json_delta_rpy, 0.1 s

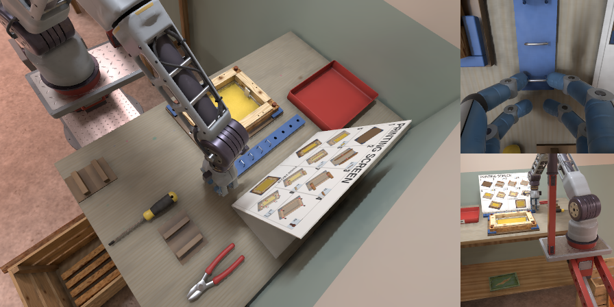R 889 148 852, -1 0 -100, 100 0 -1, 21, tips 18 -18 147, 18 19 146, -18 14 145, -18 -14 145. Base. Camera 1036 -15 1505, -27 35 -90, 65 75 10

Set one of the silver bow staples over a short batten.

{"arm": {"position": {"x": 0.0, "y": 0.0, "z": 2.0}, "grip": 0.05, "thumb": {"thumb_x": 0.0, "thumb_y": -1.0, "thumb_z": 0.1}}}
